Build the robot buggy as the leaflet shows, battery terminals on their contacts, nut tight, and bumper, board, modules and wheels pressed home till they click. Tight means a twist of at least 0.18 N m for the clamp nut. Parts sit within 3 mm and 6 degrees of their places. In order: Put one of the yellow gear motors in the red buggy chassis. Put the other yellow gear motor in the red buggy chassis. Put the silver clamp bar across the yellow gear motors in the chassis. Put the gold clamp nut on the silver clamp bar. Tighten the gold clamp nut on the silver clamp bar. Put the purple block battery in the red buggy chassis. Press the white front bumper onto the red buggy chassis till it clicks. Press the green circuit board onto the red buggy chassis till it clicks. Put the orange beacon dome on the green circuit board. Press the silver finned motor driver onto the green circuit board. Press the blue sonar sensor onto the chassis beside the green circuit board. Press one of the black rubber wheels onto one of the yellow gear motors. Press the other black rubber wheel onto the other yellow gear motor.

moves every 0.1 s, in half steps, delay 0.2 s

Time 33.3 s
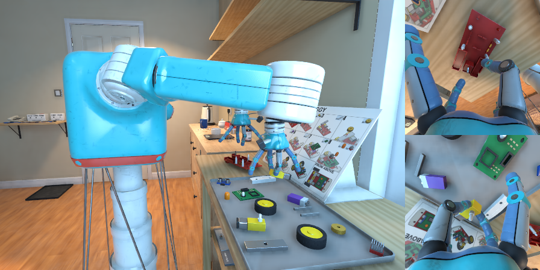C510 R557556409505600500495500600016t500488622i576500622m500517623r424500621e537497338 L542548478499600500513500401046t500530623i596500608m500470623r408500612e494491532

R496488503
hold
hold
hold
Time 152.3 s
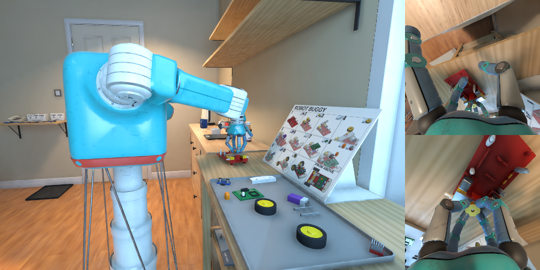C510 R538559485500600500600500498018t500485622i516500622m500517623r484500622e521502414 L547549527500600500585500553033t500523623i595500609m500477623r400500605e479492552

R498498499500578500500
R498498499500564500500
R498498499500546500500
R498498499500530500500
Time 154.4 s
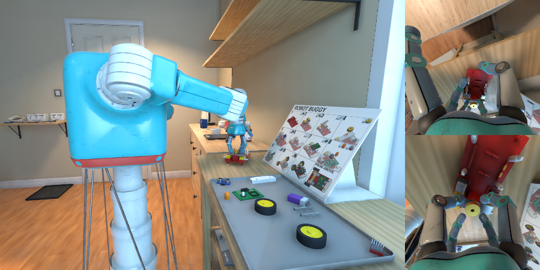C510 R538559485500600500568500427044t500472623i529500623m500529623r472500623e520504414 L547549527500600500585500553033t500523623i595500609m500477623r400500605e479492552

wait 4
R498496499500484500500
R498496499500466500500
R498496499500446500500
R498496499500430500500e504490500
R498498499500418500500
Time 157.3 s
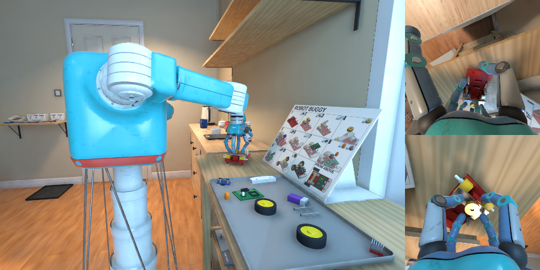C510 R538559484499600499402500522044t500472623i529500623m500529623r472500623e521498415 L547549527500600500585500553033t500523623i595500609m500477623r400500605e479492552

R498496499502408501500
R498498499500418500500
R498498499500430500500
R497498501500450500500
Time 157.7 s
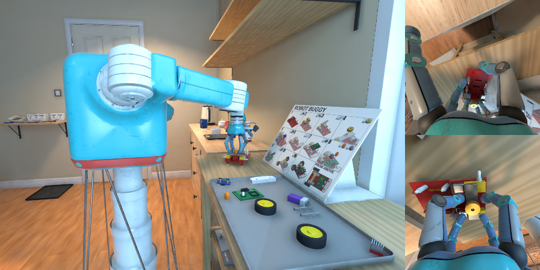C510 R538559484500600499411500454044t500472623i529500623m500529623r472500623e522498414 L547549527500600500585500553033t500523623i595500609m500477623r400500605e479492552

R498498499501468498500
R498498499501484498500
hold
hold
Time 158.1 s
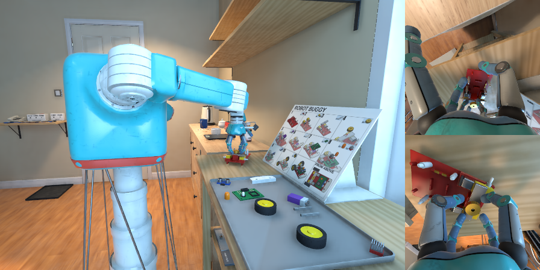C510 R538559485501600499432500427044t500472623i529500623m500529623r472500623e522498414 L547549527500600500585500553033t500523623i595500609m500477623r400500605e479492552

R498496499500500500500
Lm500499500
Lt500507502i500500501m500493502r504500503
Lt500521505i492500507m500477505r512500510
Lt500535503i483500512m500465503r520500514
Lt500540499i478500514m500457499r523500515
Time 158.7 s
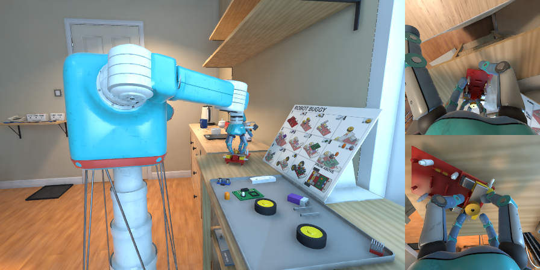C510 R538559485501600499432500426044t500472623i529500623m500529623r472500623e522498414 L547549527500600500585500553046t500530626i595500609m500471625r404500608e479492552

Lt500530496m500468496
Lt500517496
Lt500508497
hold
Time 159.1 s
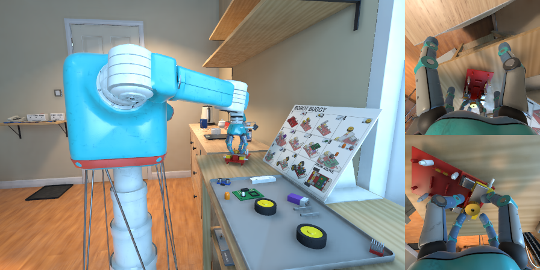C510 R538559485501600499432500426044t500472623i529500623m500529623r472500623e522498414 L547549527500600500585500553126t500570625i575500623m500430625r425500622e479492552

L498496499498500499500t500497499i495500500m500503499r505500500
L500498496496500500500t500494500i494500500r506500500
L499502493495502502500m500504500
L502504487490504502500t500496500i496500500m500504500r504500500
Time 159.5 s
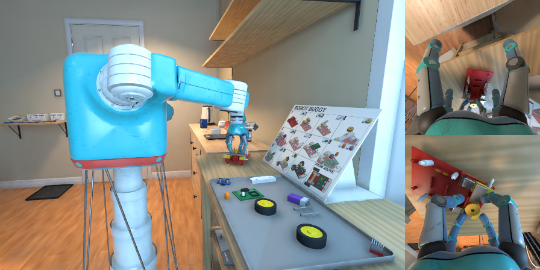C510 R538559485501600499432500426044t500472623i529500623m500529623r472500623e522498414 L547549527500600498585501553125t500569623i569500624m500431624r431500624e479492552

L503504484488504503500t500497500i496500500m500504500r504500500
L504504482485506504500t500497500i496500500m500504500r504500500
L503506479482506505500i496500500m500504500r504500500
L505508480482506505500t500497500i496500500m500504500r504500500
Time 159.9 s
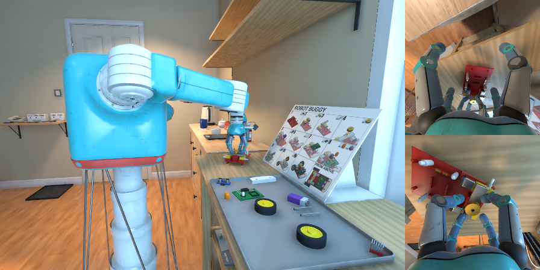C510 R538559485501600499432500426044t500472623i529500623m500529623r472500623e522498414 L548551524497599489586508550115t500564623i564500624m500436624r436500624e480494551

L505508480482506505500i496500500m500504500r504500500
L504506482482504505500t500497500i496500500m500504500r504500500
L503506481482504505500t500497500i496500500m500504500r504500500
L503508481482506505500t500497500i496500500m500504500r504500500
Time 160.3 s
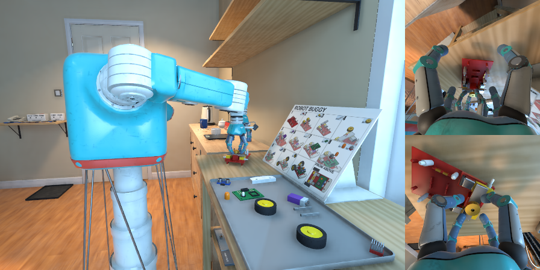C510 R538559485501600499432500426044t500472623i529500623m500529623r472500623e522498414 L549553519492597476588518544108t500561623i560500624m500440624r440500624e482498548

L505508480482506505500t500497500i496500500m500504500r504500500
L504506482485504504500t500497500i496500500m500504500r504500500
L502504483488504503500t500497500i496500500m500504500r504500500
L499502488492504503500t500497500i496500500m500504500r504500500
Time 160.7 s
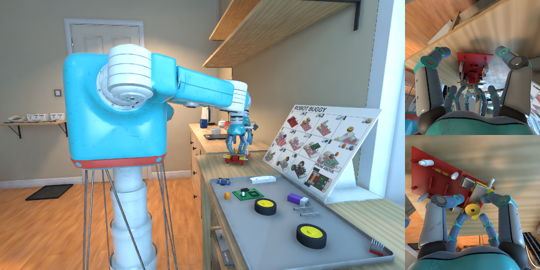C510 R538559485501600499432500426044t500472623i529500623m500529623r472500623e522498414 L550555515487592464589527538100t500558623i555500623m500444623r445500623e485501544

L499500493495502502500t500497500i496500500m500504500r504500500
Lt500496500i496500500m500504500r504500500
Lt500496500i496500500m500504500r504500500
Lt500496500i496500500m500504500r504500500
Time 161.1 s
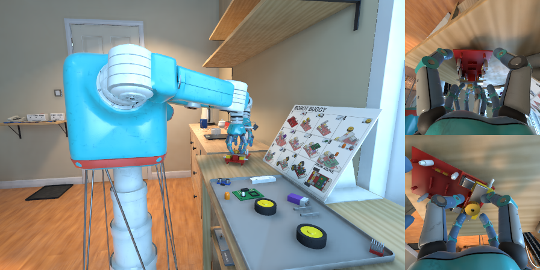C510 R538559485501600499432500426044t500472623i529500623m500529623r472500623e522498414 L550556513485590460589530535092t500554623i551500623m500449623r449500623e486502542

Lt500497500i495500500m500504500r505500500
L500498500t500497500i495500500m500504500
Lt500497500i495500500m500505500r505500500
L499502497t500497500i495500500m500505500r505500500
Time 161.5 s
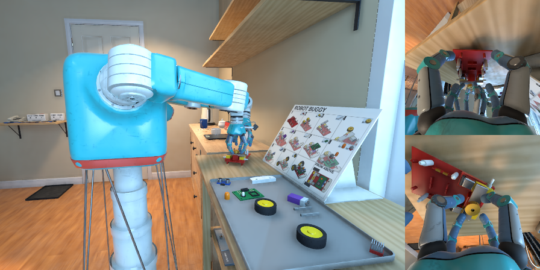C510 R538559485501600499432500426044t500472623i529500623m500529623r472500623e522498414 L550556513485590460589530535083t500550623i546500623m500453623r454500623e486502542

L497506496t500496500i495500500m500505500r505500500
L497510496t500496500i495500500m500505500r505500500
L495512496t500496500i495500500m500505500r505500500
L496516494t500495500i495500500m500505500r505500500
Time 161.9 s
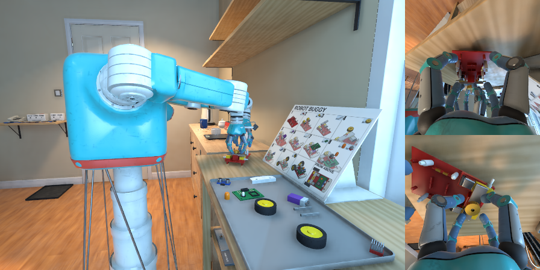C510 R538559485501600499432500426044t500472623i529500623m500529623r472500623e522498414 L550558513485590460589530535074t500546623i541500623m500458623r459500623e486503542

L496518494t500495500i495500500m500505500r505500500
L498518495t500495500i495500500m500506500r505500500
L498516495t500495500i494500500m500506500r505500500
L496512494t500495500i494500500m500506500r506500500
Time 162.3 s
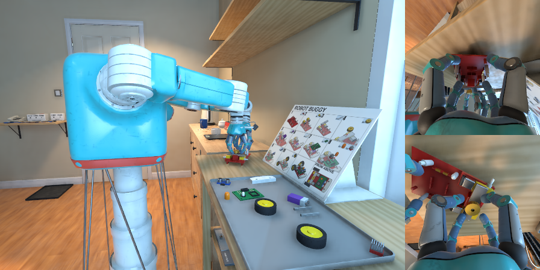C510 R538559485501600499432500426044t500472623i529500623m500529623r472500623e522498414 L550562512485590460589530535063t500540623i536500623m500464624r464500623e486505541

L496510494t500495500i494500500m500506500r506500500
L497506496t500494500i494500500m500506500r506500500
L498502499t500494500i494500500m500506500r506500500
Lt500494500i494500500m500506500r506500500
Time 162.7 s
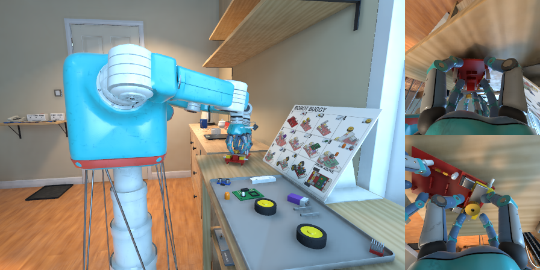C510 R538559485501600499432500426044t500472623i529500623m500529623r472500623e522498414 L549565511485590460589530535050t500534623i529500623m500470624r470500623e486506541

Lt500494500i494500500m500506500r506500500
Lt500494500i494500500m500506500r506500500
Lt500494500i494500500m500506500r506500500
Lt500494500i494500500m500506500r506500500
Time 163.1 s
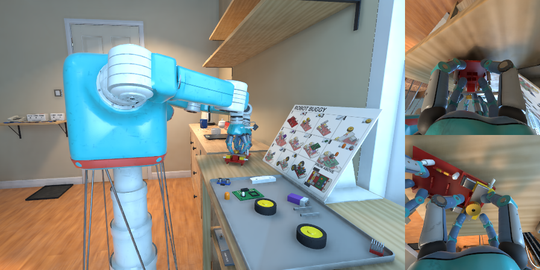C510 R538559485501600499432500426044t500472623i529500623m500529623r472500623e522498414 L549565511485590460589530535037t500527623i523500623m500477624r477500624e486507541

Lt500494500i494500500m500506500r506500500
Lt500494500i494500500m500506500r506500500
Lt500494500i494500500m500506500r506500500
Lt500494499i494500499m500506499r506500499
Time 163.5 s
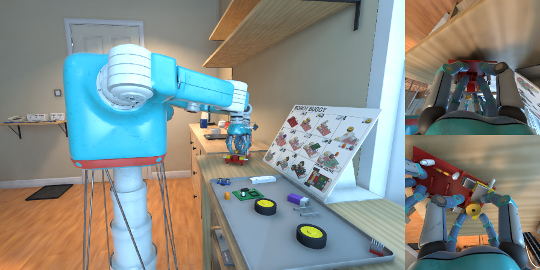C510 R538559485501600499432500426044t500472623i529500623m500529623r472500623e522498414 L549565511485590460589530535023t500520623i516500624m500483624r483500624e486507541

Lt500494499i494500499m500507499r507500499
Lt500495500i494500500m500506500r506500500
Lt500496500i495500500m500505500r505500500
Lt500496500i495500500m500505500r505500500
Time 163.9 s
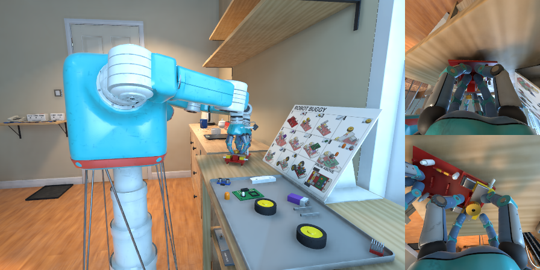C510 R538559485501600499432500426044t500472623i529500623m500529623r472500623e522498414 L549565511485590460589530535010t500513623i510500623m500490623r490500623e486507541

Lt500495500i494500499m500506499r506500499
Lt500495500m500506499
L498498499t500495500i495500499r505500499
Lt500494500
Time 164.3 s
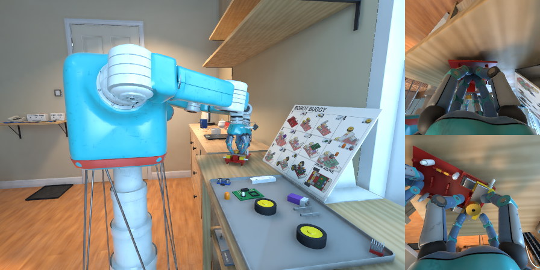C510 R538559485501600499432500426044t500472623i529500623m500529623r472500623e522498414 L549565511485590460589530535003t500509624i507500624m500492625r493500624e486507541

L498500499t500492496i488500494m500513493r512500494
L498502499t500483489i474500482m500527482r526500482
L498502499t500477483i467500473m500534473r533500473
L497502501t500472477i462500462m500539462r539500462
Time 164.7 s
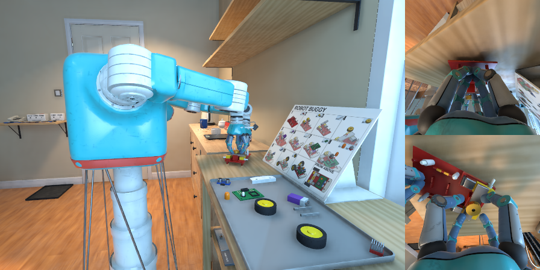C510 R538559485501600499432500426044t500472623i529500623m500529623r472500623e522498414 L549566511485590460589530535000t500507624i506500624m500494625r494500625e486507541

L497502501t500473478i462500463r538500463
L498504499m500538463
hold
L498504499
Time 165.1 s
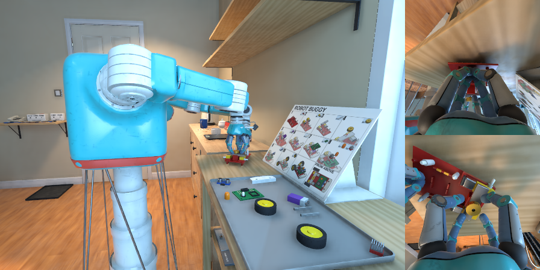C510 R538559485501600499432500426044t500472623i529500623m500529623r472500623e522498414 L549567511485590460589530535000t500505623i505500624m500495624r495500624e486507540

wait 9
R498496499
R499496497
hold
hold
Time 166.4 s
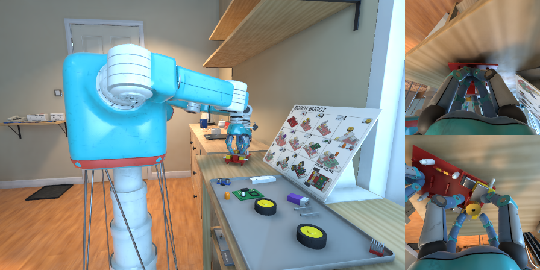C510 R538559484501600500432500426044t500472623i529500623m500529623r472500623e522498414 L549567511486590460589530535000t500505623i505500624m500495624r495500624e486507540

hold
Rt500504500i496500500m500495500r505500500
hold
Rt500504500r505500500
Rt500504500i496500500m500495500r506500500
Rt500504500i496500500m500495500r505500500
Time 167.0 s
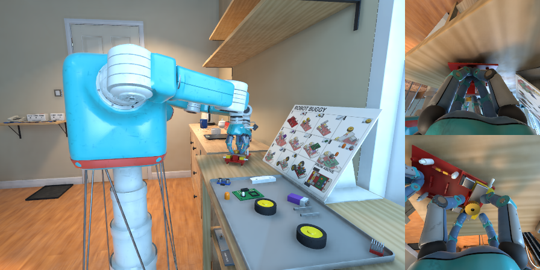C510 R538559484501600500432500426037t500475623i526500623m500525623r475500623e522498414 L549567511486590460589530535000t500505623i505500624m500495624r495500624e486507540

Rt500504500r506500499
Rt500504500i496500500m500495500r506500499
Rt500504500i496500500m500495500r505500500
Rt500504500i496500500m500495500r504500500
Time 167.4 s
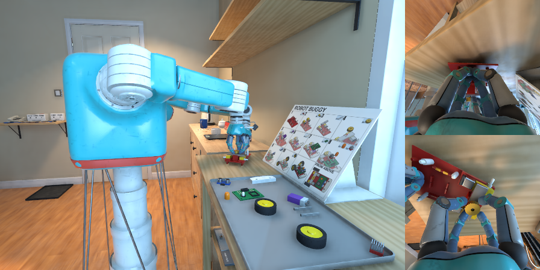C510 R538559484501600500432500426028t500479623i522500623m500520623r481500623e522498414 L549567511486590460589530535000t500505623i505500624m500495624r495500624e486507540

Rt500499500i496500500m500495500r499500500
Rt500501500i499500500m500498499r502500499
Rt500511495i485500493m500484492r517500492
Rt500521488i474500483m500472481r529500481
Ri474500484m500473482r528500482 Li463500464
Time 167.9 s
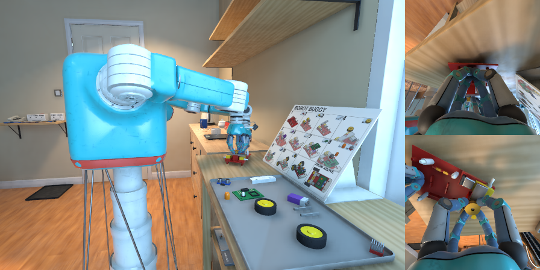C510 R538559484501600499432500426023t500481623i519500623m500517624r482500623e522498414 L549567511486590460589530535000t500505623i505500624m500495624r495500624e486507540

Rt500519489
Rt500518490r526500483
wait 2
R499498502
R499500502
hold
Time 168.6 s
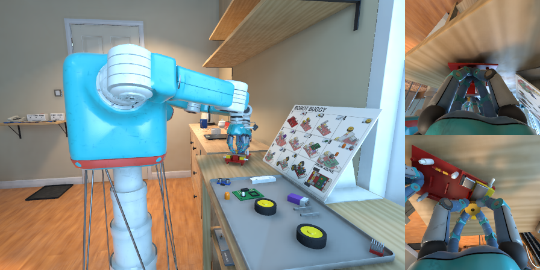C510 R538559484501600500432500426019t500483622i518500622m500516622r485500622e522498414 L549567511485590460589530535000t500505623i505500624m500495624r495500624e486507540

Rt500520488i472500482m500471480r529500480
Rt500523486i469500479m500468477r532500477
Rt500525483i466500475m500466473r534500473
R500498500500506500500
R500498500500520500500
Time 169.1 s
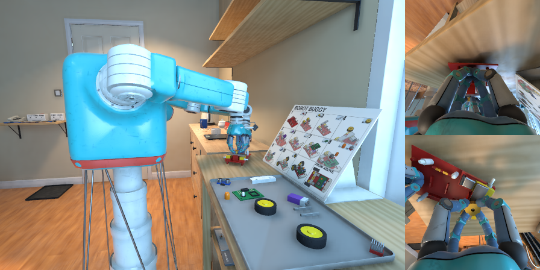C510 R538560484501600499432500426019t500484622i517500622m500516622r485500622e522498414 L549567511486591460589530535000t500505623i505500624m500495624r495500624e486507540

R500498500500538500500t500524484e497494501
R497498501500554500500t500519488i473500482m500472480r528500481
R497498501500568500500t500517490i476500485m500474483r525500484
R500498500500578500500
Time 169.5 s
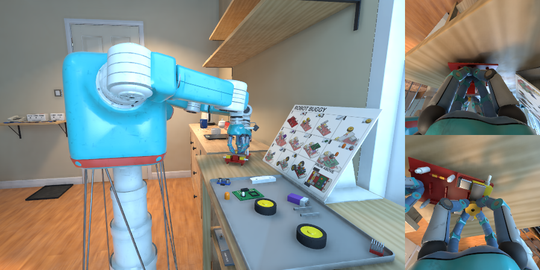C510 R538560484500600499415500447019t500484622i517500622m500516622r485500622e522498414 L549567511486591460589530535000t500505623i505500624m500495624r495500624e486507540

R500498500500582500500t500520488i472500482m500471481r529500481
R500498500500582500500t500522486i469500478m500468477r532500477
R498498499500582500500t500521487i471500480m500470479r530500479
R498498499500584500500t500518490i475500485m500475484r525500484e503498499
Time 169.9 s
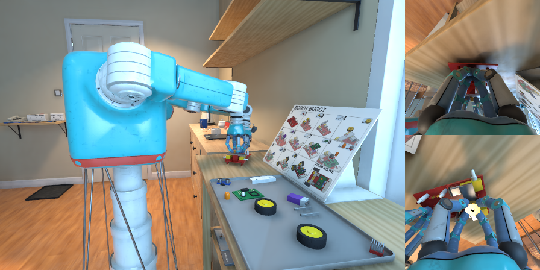C510 R538560484500600500400500505019t500483622i517500622m500515622r485500622e521499414 L549567511486591460589530535000t500505623i505500624m500495624r495500624e486507540

R498498499500584500500t500519489i474500483m500473482r527500482
R498498499500584500500t500521487i471500480m500470479r530500479
R499498497499578502500t500524485i468500477m500467475r533500475
R499496497500566500500t500525484i467500475m500466473r534500473
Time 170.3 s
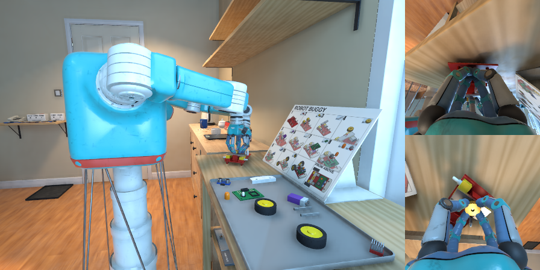C510 R538560484500600500423500564019t500483622i517500622m500515622r485500622e522499414 L549567511486590460589530535000t500505623i505500624m500495624r495500624e486507540

R498496499500552500500
R498498499500536500500
R498496499500520500500
Rt500522486i470500479m500469477r531500477
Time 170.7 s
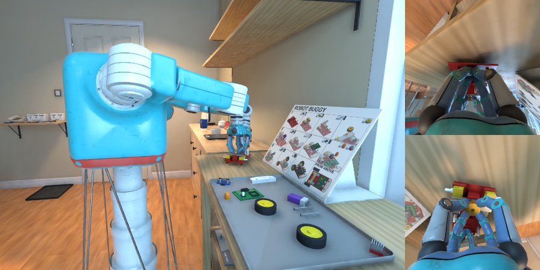C510 R538560484500600500454500589018t500484622i517500622m500515622r485500622e522500414 L549567511486590460589530535000t500505623i505500624m500495624r495500624e486507540

Rt500524483i467500475m500466473r534500473
hold
Rt500524484
Rt500522486i470500479m500468477r532500477
Rt500517491i476499485m500474484r525499484
R500496500500508500500
R500498500500522500500
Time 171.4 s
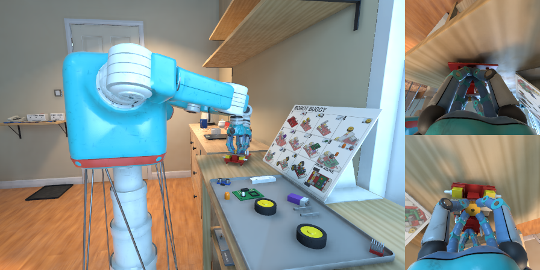C510 R538560484500600500457500590019t500484622i517500622m500516622r485500622e522500414 L549567511486590460589530535000t500505623i505500624m500495624r495500624e486507540

R498498499500538500500t500518490
R498498499500554500500e499496502
R500498500499568502500
R498498499500578500500t500520488i472499482m500471480r529499481
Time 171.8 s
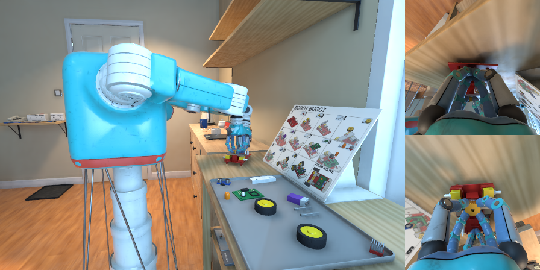C510 R538560484500600500483500599019t500483622i517500622m500516622r485500622e522500414 L549567511486590460589530535000t500505623i505500624m500495624r495500624e486507540

R498498499500582500500t500518490i475499485m500474484r525499484
R500498500500584500500t500520488i472499482m500471480r529499481
R500498500500584500500t500519489i474499483m500473482r527499482
R498498499500584500500r527499482
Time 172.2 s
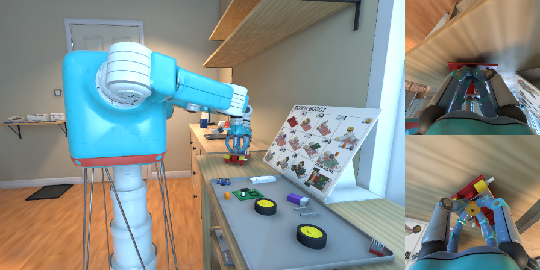C510 R538560484500600500543500590019t500483622i517500622m500515622r485500622e521501414 L549567511486590460589530535000t500505623i505500624m500495624r495500624e486507540

R500498500500584500500t500522487i471499481m500470479r530499479e502500501
R499498502500584500500t500520488i472499482m499471480r529499481
R499498502500578500500t500522487i471499481m499470479r530499479
R499498502500566500500t500524484i468499477m499467475r533499475
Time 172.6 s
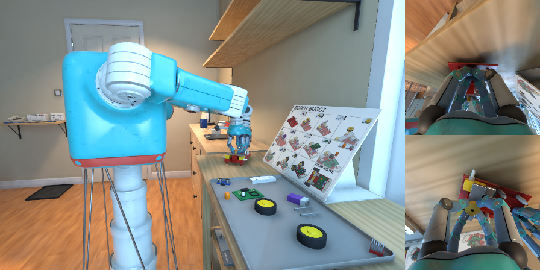C510 R538560484500600500588500547019t500483622i517500622m500515622r485500622e521501414 L549567511486591460589530535000t500505623i505500624m500495624r495500624e486507540

R499498502500552500500t500525483i467499475m499466473r534499473
R499498502500536500500i467499475r534499473
R499496502500522500500r534499473
hold
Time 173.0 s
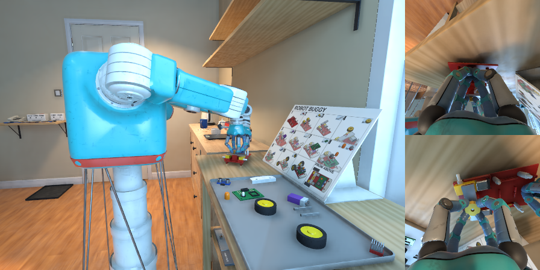C510 R538560484500600500600500508018t500483622i517500622m500515622r485500622e521502414 L549567511486591460589530535000t500505623i505500624m500495624r495500624e486507540

L496504498
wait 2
Rt500513493i481499490m500481489r520499489
Rt500499500i499500500m500499500r501500500
Rt500498500i501500500m500501500r499500500
Rt500498500i502500500m500502500r498500500
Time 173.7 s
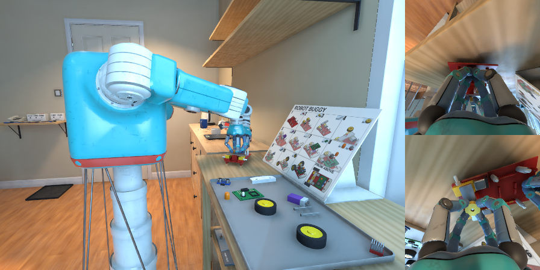C510 R537560484500600500600500504020t500483622i517500622m500516623r484500623e521502414 L549567511486591460589529535000t500505623i505500624m500495624r495500624e486507540

Rt500497499i503500499m500503499r497500499
Rt500492500i508500500m500510500r490500499
Rt500491500i509500500m500511500r488500499
Rt500494501i507500501m500509501r490500500
Ri504500501r495500501
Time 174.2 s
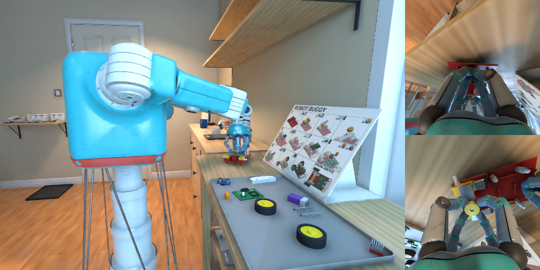C510 R538560484500600500600500504032t500476622i523500622m500522622r478500622e521502414 L549567511486591460589530535000t500505623i505500624m500495624r495500624e486507540

Rr499500501
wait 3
R500494500t500499500
hold
hold
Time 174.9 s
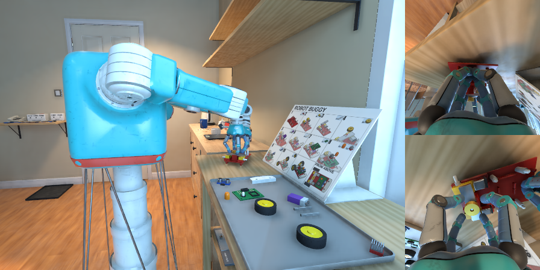C510 R538560484500600500600500505043t500472623i528500623m500528623r471500623e521502414 L549567511486591460589530535000t500505623i505500624m500495624r495500624e486507540

hold
R498498499500484500500
R498498499500466500500
R498496499500448500500
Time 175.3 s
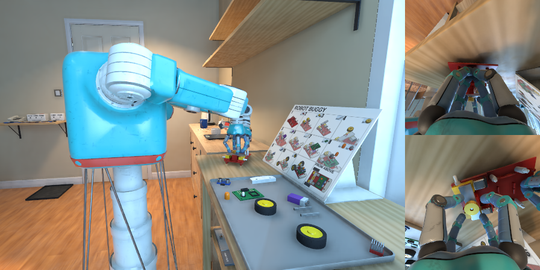C510 R538559484500600500600500509044t500471623i528500623m500528623r471500623e521502414 L549567511486591460589530535000t500505623i505500624m500495624r495500624e486507540

R500496500502434501500
R500496500502420501500e505490498
R498496499500412500500
R498496499500410500500
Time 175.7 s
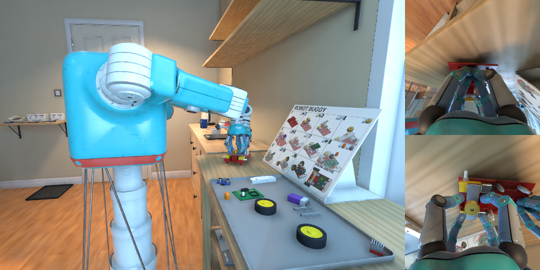C510 R538559484499600501583500555044t500471623i528500623m500528623r471500623e521501414 L549567511486591460589530535000t500505623i505500624m500495624r495500624e486507540

R498496499500408500500
R501496498501408498500
R500498500500408500500
R500498500500408500500
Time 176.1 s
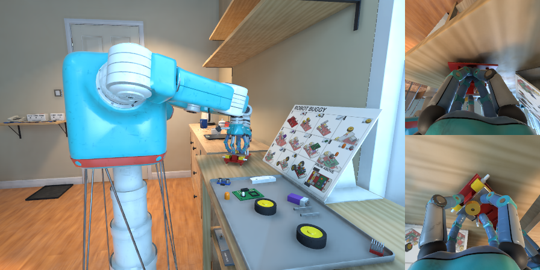C510 R538559484500600501529500596044t500471623i528500623m500528623r471500623e522500413 L549567511486591460589530535000t500505623i505500624m500495624r495500624e486507540

R497496501500406500500
R498496499500406500500e502490501
R498498499500408500500
R500496500500408500500
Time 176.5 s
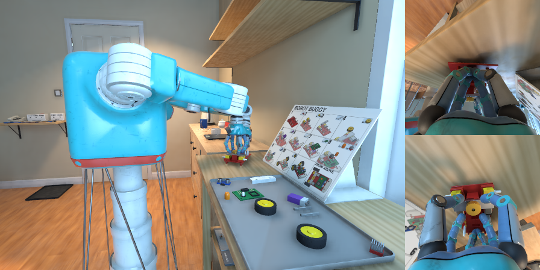C510 R538559484499600500459500591044t500471623i528500623m500528623r471500623e522499414 L549567511486591460589530535000t500505623i505500624m500495624r495500624e486507540

R500496500500410500500
R499496502500408500500
R499498502500408500500
R498498499501408498500
